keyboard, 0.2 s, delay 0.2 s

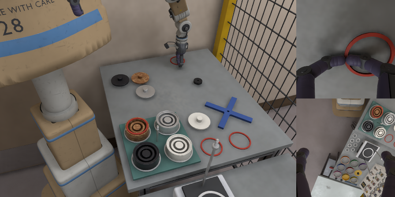R -179 155 342, 0 100 0, 78 0 63, 126, tips 0 -74 146, 0 74 147. L 165 741 1049, 0 100 0, -11 0 99, 0, tips 0 9 130, 0 -7 130. Base. Camera 740, -1 69 72, 100 1 0

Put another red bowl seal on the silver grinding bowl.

L> d1 r3 w1
